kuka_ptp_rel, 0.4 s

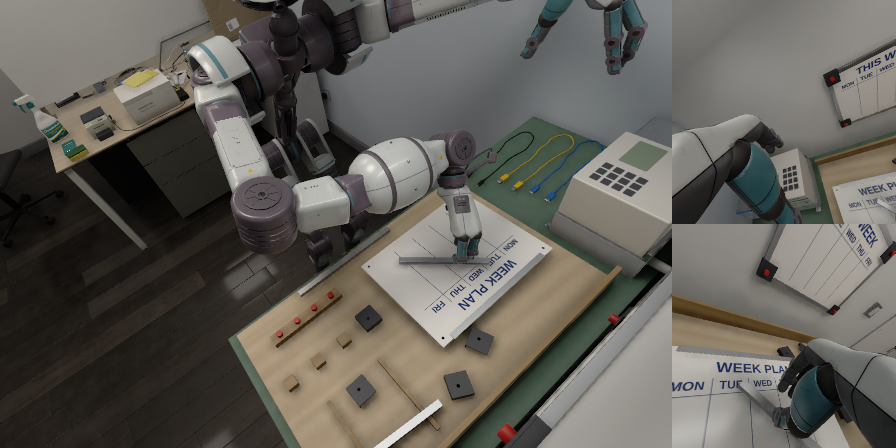R joints 111 19 -99 104 53 -103 119, 698 40 111, -1 -5 -100, 82 -58 2, 25, tips 22 35 153, 30 80 154, 6 81 155. L joints 125 49 -66 104 70 -105 62, 720 245 520, 0 0 -100, -97 -26 0, 119, tips 22 14 152, 30 -130 154, 6 -130 154. Torso joints 472. Base. Camera 1022 -424 891, -59 27 -76, 59 79 -18

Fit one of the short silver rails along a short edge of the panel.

R: PTP_REL {A1 2.22, A2 6.42, A3 -2.57, A4 6.50, A5 -5.09, A6 15.92, A7 -18.66}
L: PTP_REL {A1 0.14, A2 0.11, A3 0.10, A4 0.01, A5 0.08, A6 -0.04, A7 -0.08}
SET_torso({t1 -0.9})
